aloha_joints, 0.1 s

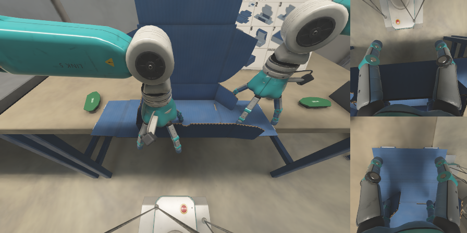R joints 64 53 -89 103 72 -66 -68, 409 -237 836, 1 -1 -100, -72 70 -1, 126, tips 0 -72 124, 73 0 123, 0 73 123, -71 0 123. L joints 55 20 -78 96 -122 85 -145, 339 38 813, -2 1 -100, -63 77 2, 126, tips 0 73 123, 73 0 123, 0 -73 123, -72 0 123. Torso joints 517. Base. Head 0 50. Camera 152 0 1106, 64 0 -77, 0 -100 0
[0.961, 0.349, -1.357, 1.670, -2.138, 1.481, -2.535, 1.00, 0.000, 0.073, 0.123, 0.073, 0.000, 0.123, 0.000, -0.073, 0.123, -0.072, 0.000, 0.123, 1.119, 0.918, -1.548, 1.803, 1.248, -1.145, -1.183, 1.00, 0.000, -0.072, 0.124, 0.073, 0.000, 0.123, 0.000, 0.073, 0.123, -0.071, 0.000, 0.123, 0.517, 0.000, 0.000, 0.000, 0.000, 0.874]

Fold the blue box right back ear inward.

[0.951, 0.349, -1.355, 1.637, -2.110, 1.462, -2.581, 0.93, 0.000, 0.073, 0.123, 0.072, 0.000, 0.122, 0.000, -0.066, 0.125, -0.070, 0.000, 0.124, 1.122, 0.881, -1.548, 1.820, 1.230, -1.165, -1.132, 1.00, 0.000, -0.072, 0.124, 0.072, 0.000, 0.123, 0.000, 0.072, 0.124, -0.073, 0.000, 0.123, 0.517, 0.000, 0.000, 0.000, 0.000, 0.873]
